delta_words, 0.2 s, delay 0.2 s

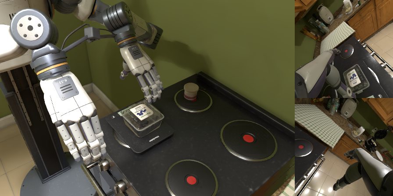R -127 398 364, 0 100 0, 61 0 -80, 96, tips 15 -12 123, 21 106 124, 4 106 125, -13 107 122, -28 104 102. L -35 486 633, 0 100 0, -60 0 80, 96, tips 15 28 113, 21 -122 114, 4 -122 115, -13 -123 111, -28 -118 92. Camera 695, 0 63 77, 100 0 0

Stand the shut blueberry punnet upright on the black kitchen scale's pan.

done
